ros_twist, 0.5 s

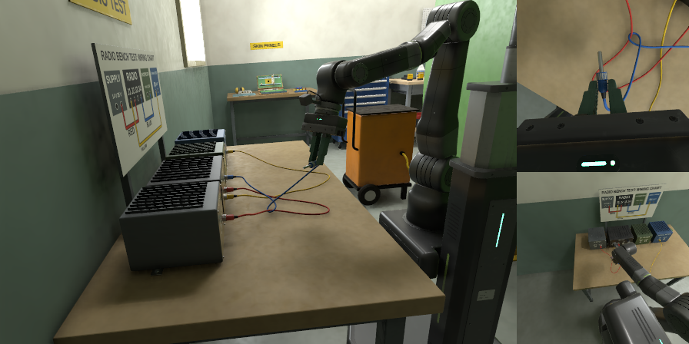R -49 419 151, -20 27 -94, 81 59 0, 15. Base. Camera -857 632 414, 94 -6 -33, -9 -99 -6

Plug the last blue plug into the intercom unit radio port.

twist: {linear: {x: 0.092, y: -0.001, z: 0.004}, angular: {x: 0.00, y: 0.00, z: -0.63}}
gripper: {position: 0.000}
cmd_vel: {linear: {x: 0.000, y: 0.000}, angular: {z: 0.000}}
